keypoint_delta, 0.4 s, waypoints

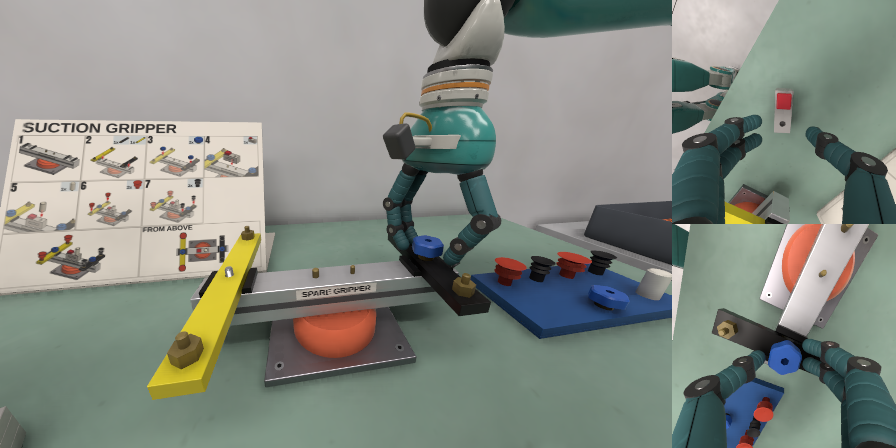R 113 116 247, 0 100 0, -61 0 80, 41, tips 0 -29 145, 12 28 147, -12 29 147. L -275 126 83, 0 100 0, -68 0 74, 48, tips 0 33 146, 12 -32 147, -12 -32 147. Base. Head -24 20. Camera 227, 0 34 94, 100 0 0

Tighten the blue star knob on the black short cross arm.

R500500502519501543480501456t500501500i500500500m500500500 L500500500497499503503500496t500500500i500500500m500500500 B500500500
